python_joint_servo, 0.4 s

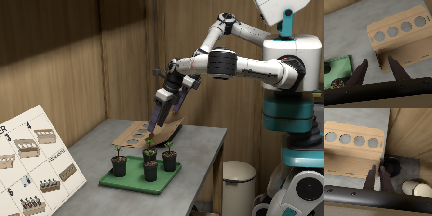R joints 112 18 -115 105 -100 66 -87, 512 -49 85, 43 -1 -90, -5 -100 -1, 15. L joints 114 48 -118 109 83 -62 48, 536 220 96, 39 -5 -92, -24 -97 -5, 67. Torso joints 344. Base. Camera 98 1765 681, 24 -92 -30, -97 -25 -3
right.servo_j([1.963, 0.306, -2.012, 1.832, -1.745, 1.159, -1.524])
right.gripper.move(0.015)
left.servo_j([1.995, 0.843, -2.058, 1.900, 1.454, -1.085, 0.834])
left.gripper.move(0.067)
torso.move(0.344)
base.move(0.000, 0.000, 0.000)

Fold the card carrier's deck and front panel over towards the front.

right.servo_j([1.955, 0.132, -2.030, 1.826, -1.909, 1.189, -1.293])
right.gripper.move(0.000)
left.servo_j([1.942, 0.704, -2.009, 1.567, 1.708, -1.134, 0.067])
left.gripper.move(0.110)
torso.move(0.343)
